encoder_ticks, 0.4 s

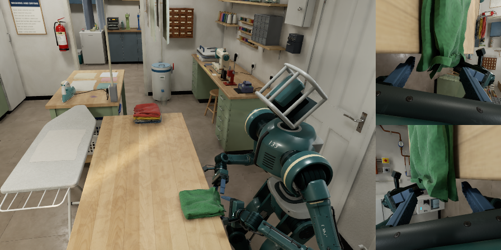R joints -17 18 -12 131 64 -66 17, 308 -36 889, 28 87 -42, 21 -48 -85, 84. L joints -9 47 -31 133 61 -35 39, 308 53 889, 35 -83 -43, -16 -50 85, 84. Torso joints 410. Base. Camera 631 919 1790, -14 -88 -46, -99 15 2
1850,2248,1911,3538,2772,1297,2241,84,1951,2584,1691,3565,2745,1646,2488,84,410,0,0,2048

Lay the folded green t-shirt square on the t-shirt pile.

1859,2249,1921,3537,2774,1280,2280,31,1944,2591,1701,3561,2766,1651,2502,31,410,0,0,2048
